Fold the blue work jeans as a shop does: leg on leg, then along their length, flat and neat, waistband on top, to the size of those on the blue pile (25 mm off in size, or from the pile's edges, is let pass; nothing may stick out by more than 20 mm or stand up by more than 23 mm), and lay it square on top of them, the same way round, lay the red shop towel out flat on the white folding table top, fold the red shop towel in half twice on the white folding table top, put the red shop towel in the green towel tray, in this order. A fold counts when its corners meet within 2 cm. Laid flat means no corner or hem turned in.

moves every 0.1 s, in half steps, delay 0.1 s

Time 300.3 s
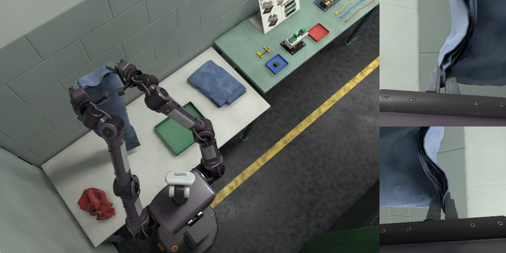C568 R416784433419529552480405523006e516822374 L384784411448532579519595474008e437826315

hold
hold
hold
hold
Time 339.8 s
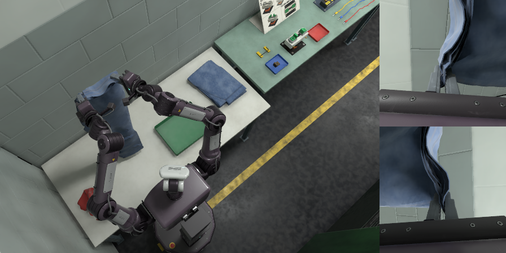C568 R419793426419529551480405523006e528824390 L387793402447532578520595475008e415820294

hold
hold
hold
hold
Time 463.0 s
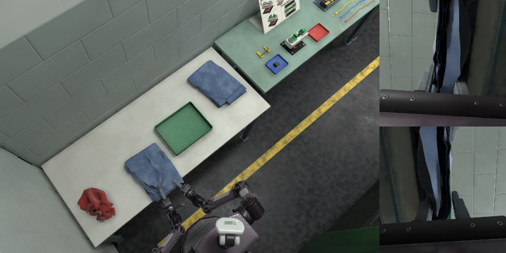C568 R475999365423507563494400504033e586991341 L454999350454507589503600494031e456987240

R502498501500500500489 L501498498500500500490
hold
R501500498502500501497
hold
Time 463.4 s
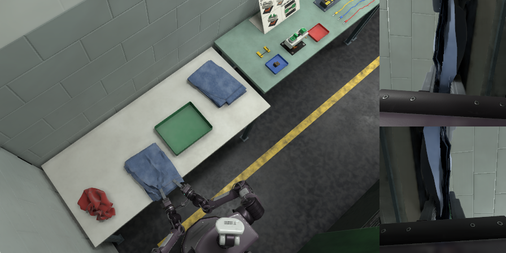C568 R475999365423507563494400504019e586991341 L454999350454507589503600494022e456987240

hold
hold
R503498499499500502490 L501500498502500501490
R502498501
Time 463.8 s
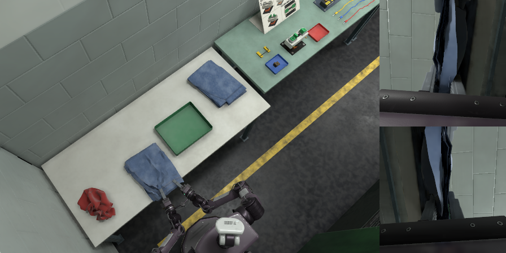C568 R475999365423507563494400504019e586991340 L454999350454507589503600494022e456987240

R502498501500500500500 L502500501
R500498500
hold
R501498498500500500508
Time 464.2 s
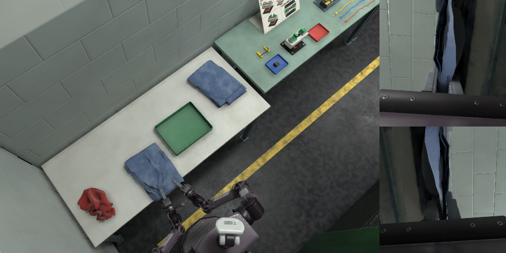C568 R475999365423507563494400504012e586991341 L454999350454506589503600494016e456988241

R501498498500500500490 L501498498500500500492
L501498498500502500492
L500498500500500500493
L500498500500500500493
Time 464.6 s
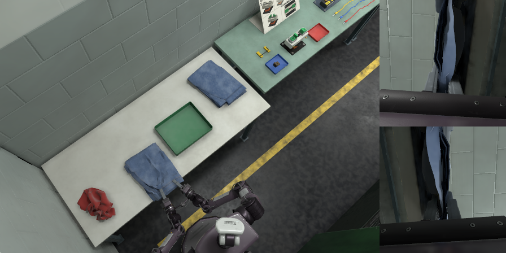C568 R475999365423507563494400504013e586991341 L454999350454507589503600494015e456987240

L501498498500500500493
R503498499500500500494
R503498499500500500494
R501500498499500502494
hold
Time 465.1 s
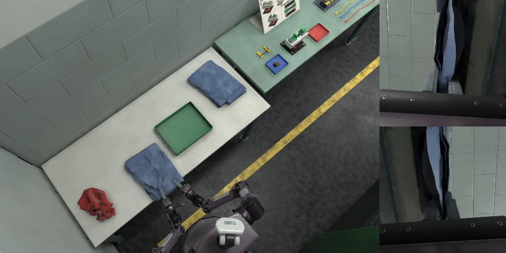C568 R475999365422507563494400504011e586991341 L454999350455507589503600494015e456987240

hold
R503498499500500500500
hold
R501498498
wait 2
R497486508493500496500 L496486507495500497500
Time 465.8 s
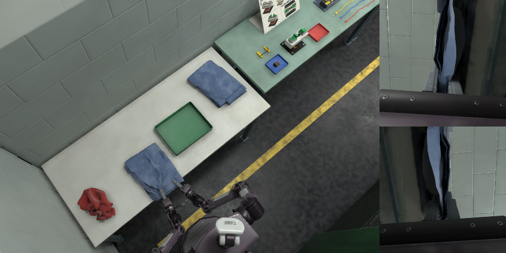C568 R475999365422507563494400504011e586991340 L454999350455507589503600494015e456987240

R490474515488500492500 L490472515491500492500
R488470518487500491500 L488468518488500489500
R489470517488500489500e509476537 L486468517487500491500
R487470515486500488500 L486468517487500491500
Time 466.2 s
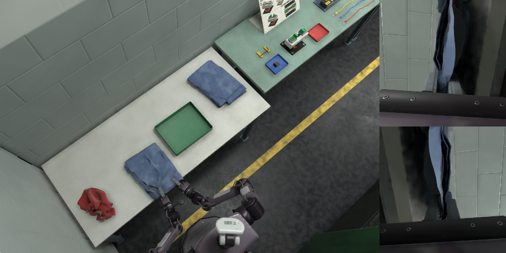C568 R473999368423515562490401510011e588989345 L452999352455515588509599488015e451984239

R484470516485500490500 L486470517488502489500
R487470515487500491500 L487468515488502489500
R489470517488500489500 L488468514488500489500
R488468518488500489500 L487466515488500489500e473470501
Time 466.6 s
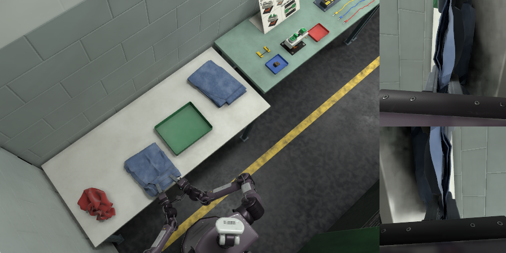C568 R470999372425528560481404521011e590983353 L448999357457528586517596477015e443976237

R485468519487500491500 L484466516488500489500
R485468522487500491500 L485466519488500492500
R484466523490500490500 L485464522490500493500
R482462524491500492500 L482462524491500492500
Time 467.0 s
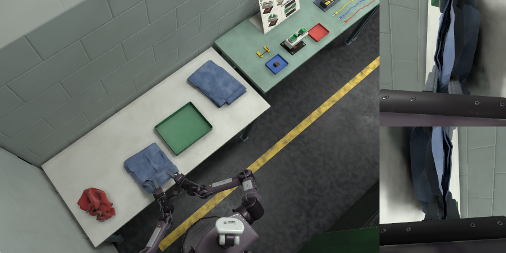C568 R466999377427539557474408530011e591979357 L445999361459539583523592469015e438971237

R477462523490500493500 L480462525491500492500
R477462523490500493500 L480460525491502492500
R480462523490500493500 L480460523491502492500
R480460523490500493500 L480458523490500493500
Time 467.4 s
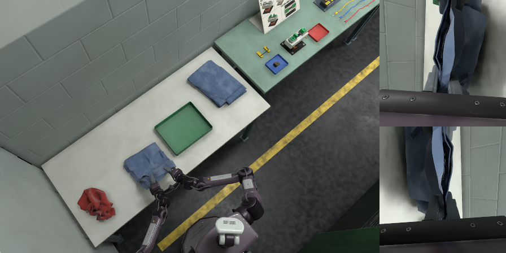C568 R461999382430546554470411535011e589977359 L440999367462546580528588463015e437968238

R480460523491500492500 L480456523490500493500
R482460524490500490500 L480458523491500492500
R483460525488500492500e466498501 L482458524491500492500
R484460523490500493500 L483458522491500492500
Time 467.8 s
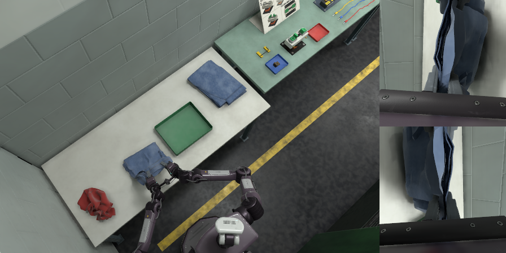C568 R456999388433553551464416541010e585977359 L435999372464553577533584457015e436967242

R484458523491500492500 L482460524490500493500
R483460522491500492500 L482460524492500494500
R482460524490500493500 L483460522493500493500
R483458522493500496500 L484458520495500494500e501480542
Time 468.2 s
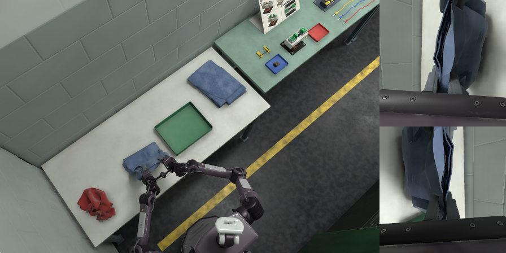C568 R452996394436561546459422547010e573976359 L430996379468561572538578451015e437965252

R483456522 L485456519
R480458523 L484458520
R479458524498500499500 L483460522
R482458524 L483458522498500499500
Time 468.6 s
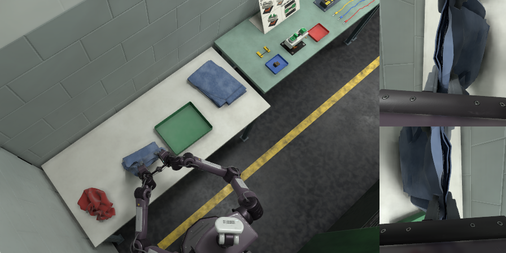C568 R447988399437563545458423549010e567973359 L426989383469563571540577449015e437962258

R484458523 L485458522
R485458522498500499500 L485458522
R485456522 L486456524
R484456520 L483456525500500500500
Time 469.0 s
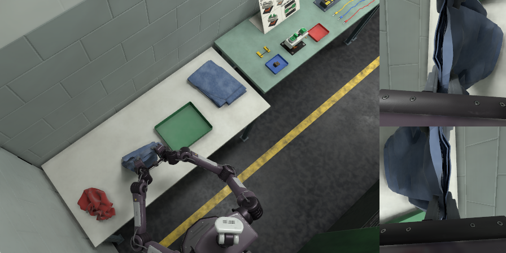C568 R443980405437564544457424550010e559968360 L422981389470564571540576449015e438957265

R483458522 L483456522
R483458522 L484458520
R483460522498500499500 L483460518498500499500
R482460519 L485458519
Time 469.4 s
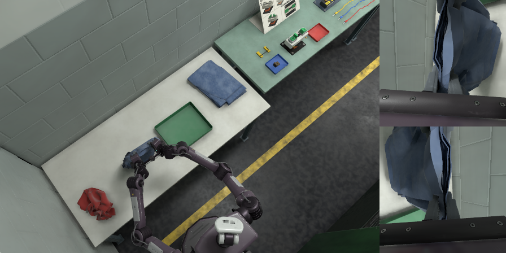C568 R438971411438564544457425550010e552961362 L417972395470564570540576448015e439951272

R483460518 L485456519
R486460517 L487458515
R490456515 L489458512500500500500
R493454510498500499500 L493454507
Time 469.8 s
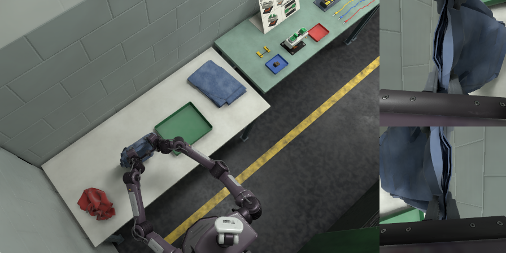C568 R434963415438565544457425550010e546952362 L413964400470565570541575448015e441943278

R498456506 L498452503
R503458499 L500452500
R504458498 L502454497
R504454498 L503454495
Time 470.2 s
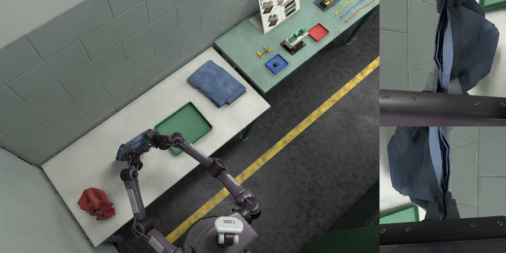C568 R432953418438566543456426551010e541943362 L411953402470565570541575447015e442935282

R503454495 L503454495
R502454494 L503452495
R503458495 L504458493
R505472496 L503474495
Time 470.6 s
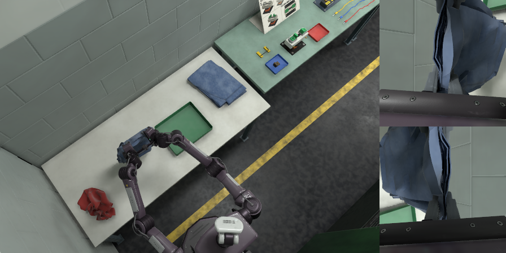C568 R432944418438566543456426551010e539939362 L411945402470565570541575447015e443931284

L503488495
hold
hold
hold
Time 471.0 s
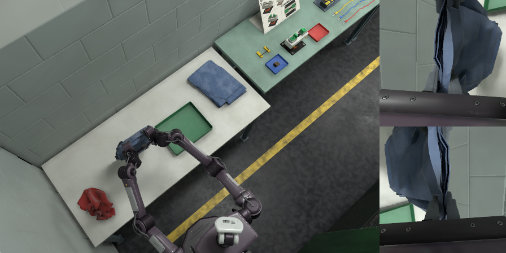C568 R432941418438566543456426551010e539936362 L411942402470565570541575447015e444929284

hold
R506496495
R507496493
hold
